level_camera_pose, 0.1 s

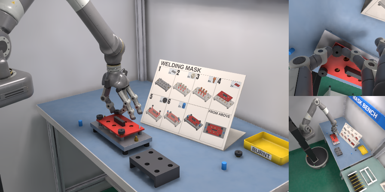R -138 594 1405, 0 100 0, 88 0 -47, 19, tips 0 -22 175, 30 96 176, 0 20 177, -30 96 176. Base. Camera 685, -1 36 93, 100 3 0
R466648601500600500588500453019t500500500i500500500m500500500r500500500 B500500500

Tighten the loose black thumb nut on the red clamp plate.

R466648601500600500588500452004t500521491i500501499m500469485
